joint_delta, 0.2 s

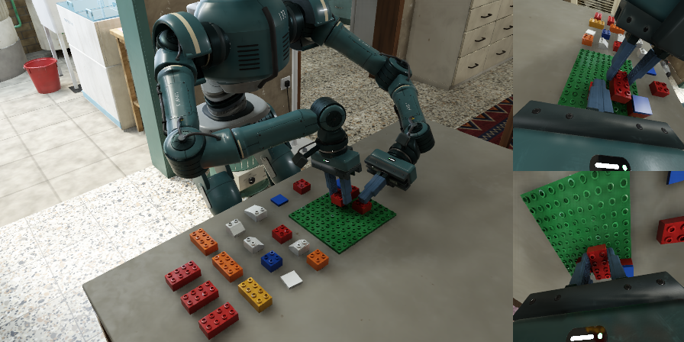R joints 64 29 -71 102 -118 91 157, 474 -80 40, 17 9 -98, -98 3 -17, 31. L joints 58 25 -74 73 -54 47 -77, 516 -43 40, -1 -92 -40, -100 1 -1, 0. Torso joints 342. Base. Camera 952 -687 626, -66 50 -56, 63 78 -4

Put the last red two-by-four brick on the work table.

R506517509512514508494470 L498498491493491498503500 B500500500
